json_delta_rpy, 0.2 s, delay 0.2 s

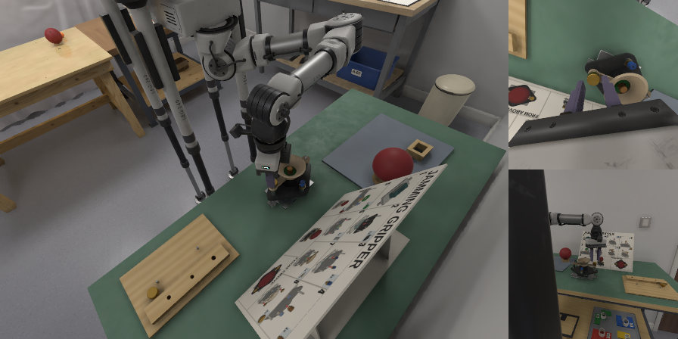R 608 -151 122, 0 1 -100, -57 82 0, 31. Base. Camera 887 -409 618, -51 38 -77, 67 73 -9

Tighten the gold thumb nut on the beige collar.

{"arm": {"position": {"x": 0.4, "y": -0.1, "z": -3.0}, "rotation": {"roll": -0.4, "pitch": 0.2, "yaw": 23.8}}}
